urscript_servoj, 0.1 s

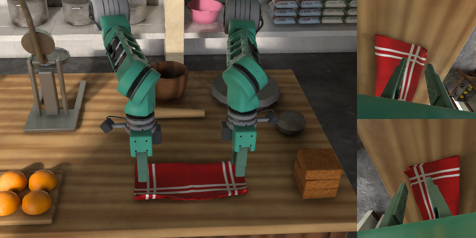R joints -13 52 15 26 145 108 67, 670 -83 63, 8 0 -100, -100 -2 -8, 39. L joints -8 42 22 33 142 114 62, 660 146 62, 7 0 -100, 100 2 7, 38. Torso joints 387. Base. Camera 1540 -42 807, -83 4 -56, 5 100 0
servoj([-0.2294, 0.9120, 0.2567, 0.4562, 2.5270, 1.8828, 1.1753]) # right
rq_move(160) # right
servoj([-0.1391, 0.7337, 0.3886, 0.5764, 2.4743, 1.9903, 1.0740]) # left
rq_move(161) # left
set_torso([0.387])
set_base([0.000, 0.000, 0.0000])

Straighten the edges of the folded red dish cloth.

servoj([-0.2334, 0.6643, 0.5074, 0.6026, 2.4060, 2.1150, 1.0541]) # right
rq_move(146) # right
servoj([-0.1429, 0.5376, 0.5862, 0.7000, 2.3563, 2.1965, 0.9584]) # left
rq_move(146) # left
set_base([0.000, 0.000, -0.0001])
